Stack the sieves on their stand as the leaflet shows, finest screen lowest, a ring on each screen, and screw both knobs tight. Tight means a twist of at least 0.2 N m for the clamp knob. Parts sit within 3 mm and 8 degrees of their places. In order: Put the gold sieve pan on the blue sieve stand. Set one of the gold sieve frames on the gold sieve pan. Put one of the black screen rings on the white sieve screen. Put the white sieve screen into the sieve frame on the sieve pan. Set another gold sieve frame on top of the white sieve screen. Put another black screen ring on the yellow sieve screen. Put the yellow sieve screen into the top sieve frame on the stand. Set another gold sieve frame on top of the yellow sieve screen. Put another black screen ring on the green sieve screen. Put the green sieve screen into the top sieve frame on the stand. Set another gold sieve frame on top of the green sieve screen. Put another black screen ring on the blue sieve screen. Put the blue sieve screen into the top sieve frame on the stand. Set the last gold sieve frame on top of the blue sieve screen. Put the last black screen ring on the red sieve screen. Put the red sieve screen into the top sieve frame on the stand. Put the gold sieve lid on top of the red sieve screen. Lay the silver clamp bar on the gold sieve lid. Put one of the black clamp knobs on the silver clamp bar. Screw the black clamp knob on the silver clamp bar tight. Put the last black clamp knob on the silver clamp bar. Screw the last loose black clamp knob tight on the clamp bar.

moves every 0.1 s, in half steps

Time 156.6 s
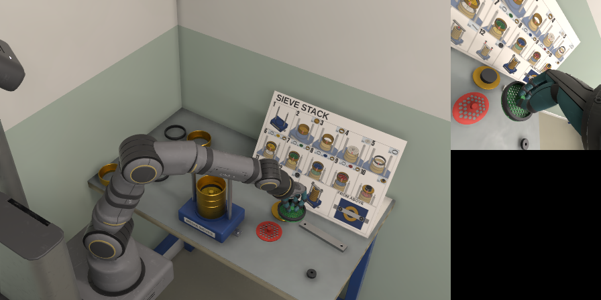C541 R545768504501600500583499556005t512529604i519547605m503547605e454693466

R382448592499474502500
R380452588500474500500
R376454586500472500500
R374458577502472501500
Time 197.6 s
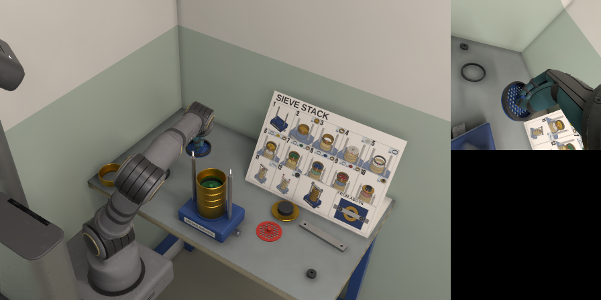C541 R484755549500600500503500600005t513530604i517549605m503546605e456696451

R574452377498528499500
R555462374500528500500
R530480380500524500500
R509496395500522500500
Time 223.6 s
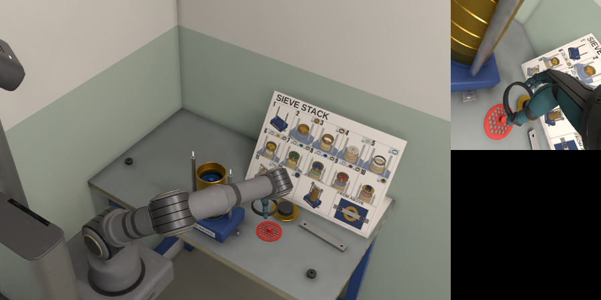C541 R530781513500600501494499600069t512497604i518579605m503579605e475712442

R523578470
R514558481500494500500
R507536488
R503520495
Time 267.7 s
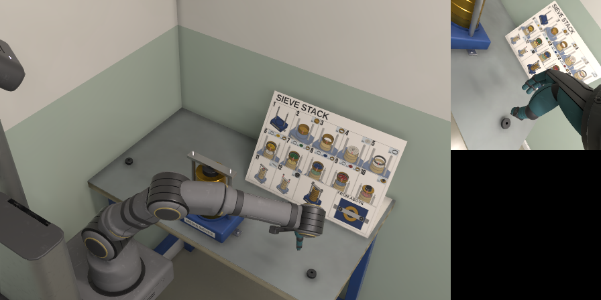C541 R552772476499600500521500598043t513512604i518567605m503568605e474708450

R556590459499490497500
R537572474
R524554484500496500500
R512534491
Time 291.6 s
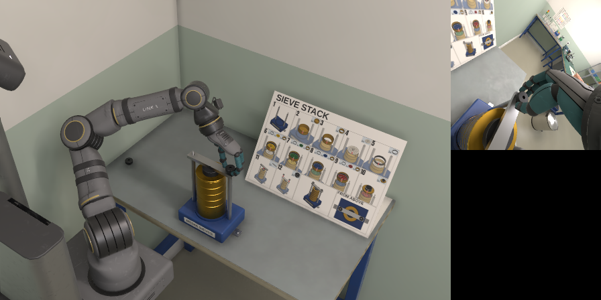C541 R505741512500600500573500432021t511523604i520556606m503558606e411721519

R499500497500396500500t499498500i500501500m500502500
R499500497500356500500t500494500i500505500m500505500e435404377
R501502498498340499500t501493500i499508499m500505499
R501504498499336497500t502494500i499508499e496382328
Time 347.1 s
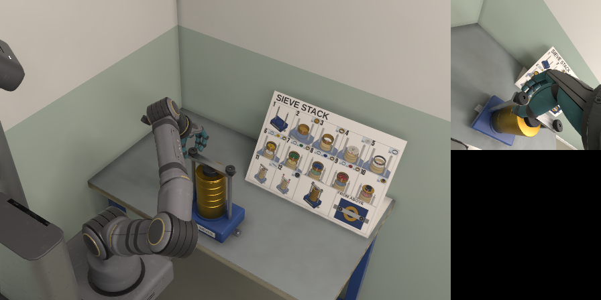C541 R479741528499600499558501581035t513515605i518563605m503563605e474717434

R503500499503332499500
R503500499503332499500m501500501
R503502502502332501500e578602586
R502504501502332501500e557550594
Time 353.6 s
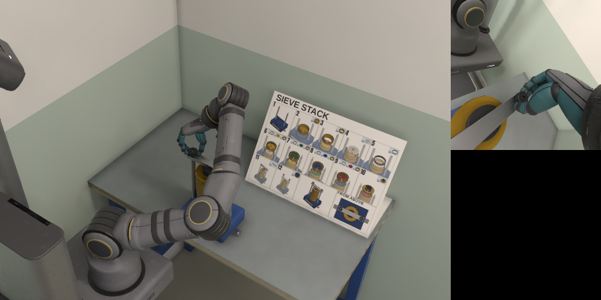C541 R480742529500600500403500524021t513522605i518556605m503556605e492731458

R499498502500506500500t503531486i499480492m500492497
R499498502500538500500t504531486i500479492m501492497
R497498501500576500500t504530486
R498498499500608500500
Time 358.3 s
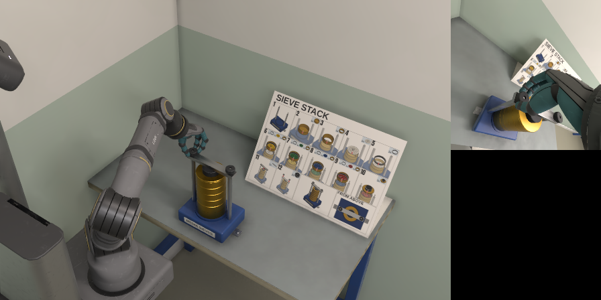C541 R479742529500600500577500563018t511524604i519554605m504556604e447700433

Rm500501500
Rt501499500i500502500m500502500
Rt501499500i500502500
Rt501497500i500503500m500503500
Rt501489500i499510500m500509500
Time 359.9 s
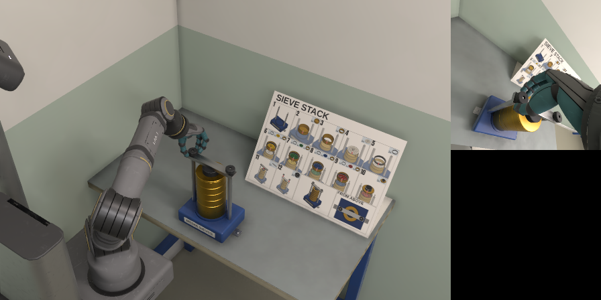C541 R479741529500600500578500563022t513522605i518557606m504557606e448701433

R503500499t501512497i499492498m500497498
Rt503524491i499485494m500494496
Rt503530487i499480493m500490496
R502500501500508500500
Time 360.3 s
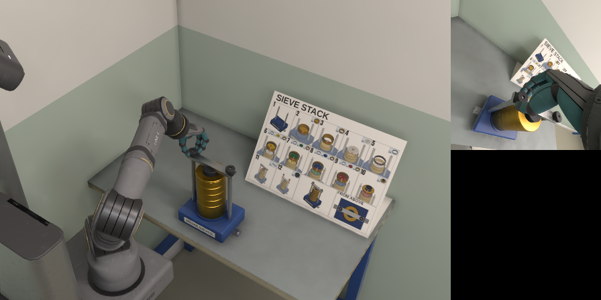C541 R479742528500600500578500563018t513525604i518556605m503555604e448701433

R502498501500534500500t504529487i499479492m501490497e496488521
R502498501500562500500e496476540
R502500501500584500500t503522492i498484495m501493498e498468560
R502500501500596500500t504520493i497486496m500494498e500464575
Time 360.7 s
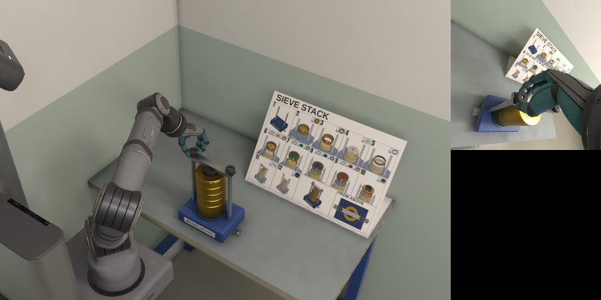C541 R479741528499600500591500543017t510525604i520555605m504554605e448698437

R502500501498600499500t506520493e502466584
R502500501498596499500t509522492i497485495m500492497e504470585
R502500497498570499500t510524490i498484494m500491496
R502500497499542497500t511526489i498484493m500490496
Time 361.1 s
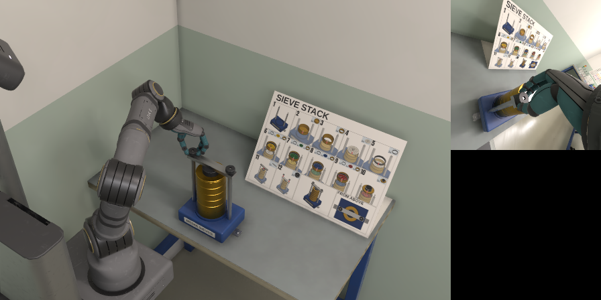C541 R479742529500600500600500496017t507525603i519553605m504556605e448693449

Rt512525490i498485494
Rt513525490m500489496
Rt514525490
hold
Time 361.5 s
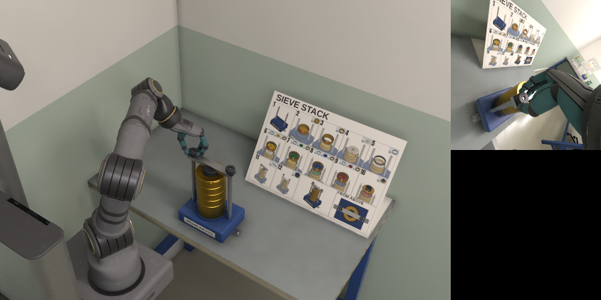C541 R479742529501600500599499488016t506525603i520553605m503555605e448693451

R501498494499502502500t515525490
hold
Rt516525490
hold
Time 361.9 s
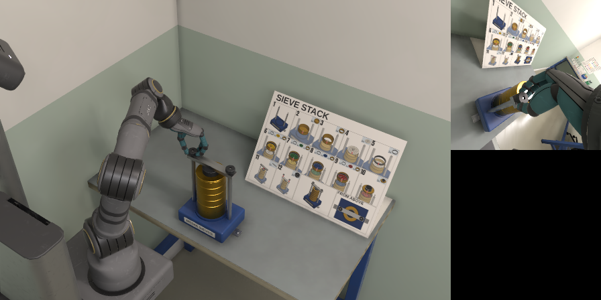C541 R479741529501600500599499488017t508525604i520554605m503554605e448693451

R500500500500500500500
Rt513525489m500495497
R501500506
hold
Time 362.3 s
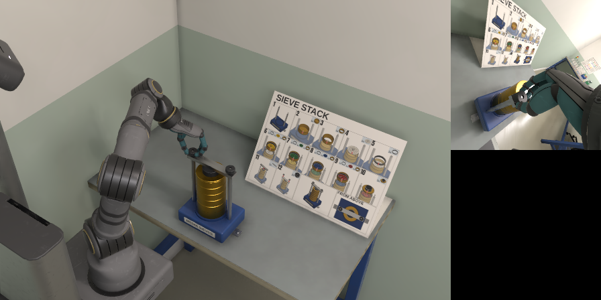C541 R479741528501600500599499488016t511525604i520555605m503552604e448693451

Rt511520493i498485495m501496499
Rt504508498i499494498m500498499
Rt500499500i500501500m500500501
Rt500499500m500501500
Rt501498500i500502500m500502500
Rt502498500i500502500m500502499
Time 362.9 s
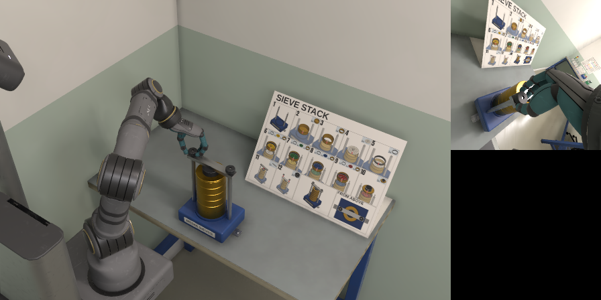C541 R479741529501600500599499488021t509522604i520557605m503555605e448693451

Rt502495500i500505500m500505500
Rt503489500i499510500m500512500
Rm501513500
Ri498506500m501508500
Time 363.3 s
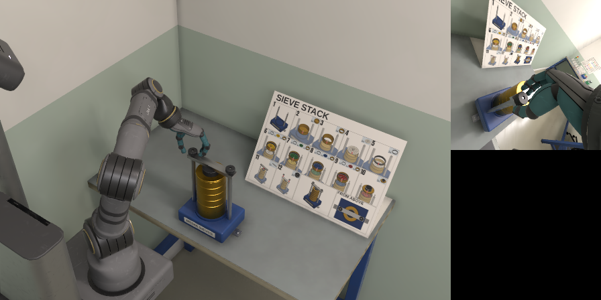C541 R479741529501600500599499488039t512514604i519565605m503565604e448693451

hold
Rm500500501
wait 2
R501480498e511504497
R501458498501502503500t500498501i500503500m500503500e518506497
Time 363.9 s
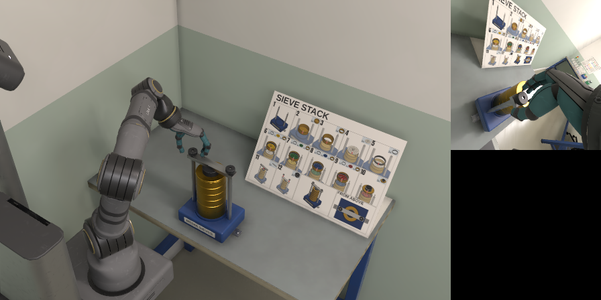C541 R479741529501600500599499488044t512511604i518567605m504568605e448693451

R502430497t500497501
R501408498501500503500t500498500
R500394496500490500500t500494500i500507500m500506500
R495386492500480500500t500497500i500503500m500503500
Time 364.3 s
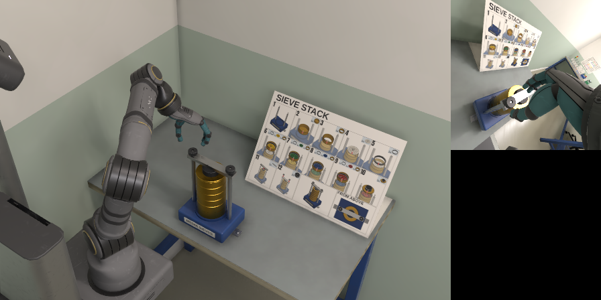C541 R479729528500600500599500488051t512507604i518571605m504571605e450693451

R492390483498468499500t500493500i500507500m500507500
R487398475500462500500t500498500i500502500m500502500
R483418471500458500500t500493500i500507500m500507500
R481438470500460500500t500489500i500510500m500511500e538524472
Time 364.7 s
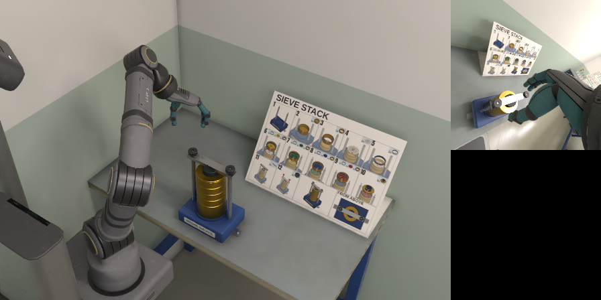C541 R477713525500600500600500506063t512502605i518577605m503577605e453695448

R485460474498468499500t500488499m500513500e547528482
R490478482498476499500i500508499e550526491
R495490490e537520497
hold
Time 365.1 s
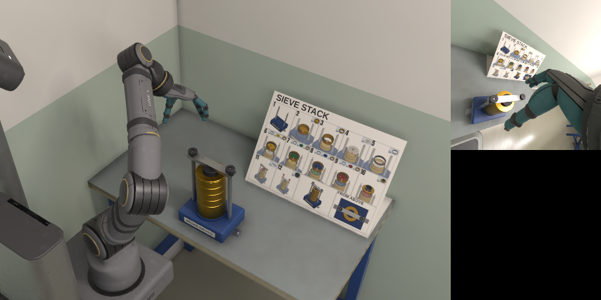C541 R475708522501600500598499521081t512490603i518587605m503589605e460699446

hold
hold
hold
hold
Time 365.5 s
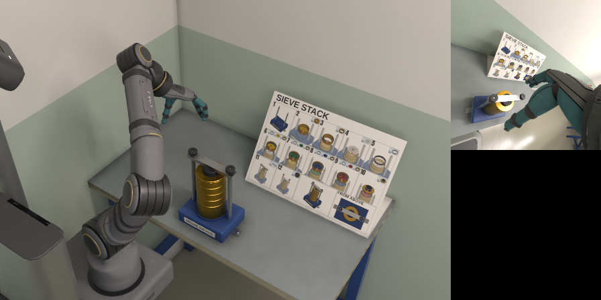C541 R475708522501600500598499522081t512490603i518587605m503590605e461700446

hold
hold
hold
hold
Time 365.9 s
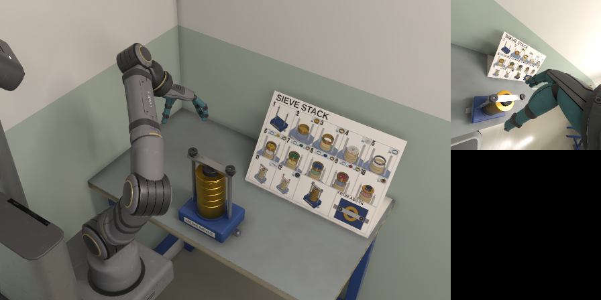C541 R475708522500600500598500522081t512490603i518587605m503590605e461700446

hold
hold
hold
hold
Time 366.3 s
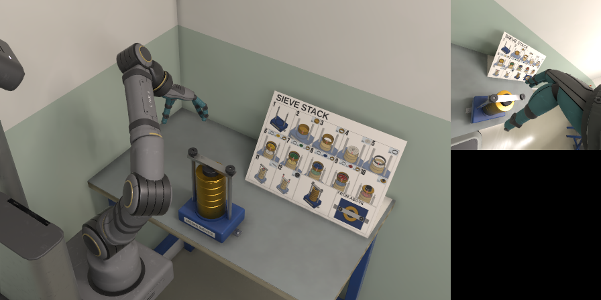C541 R475708522500600500598500522081t512490603i518587605m503590605e461700446

done
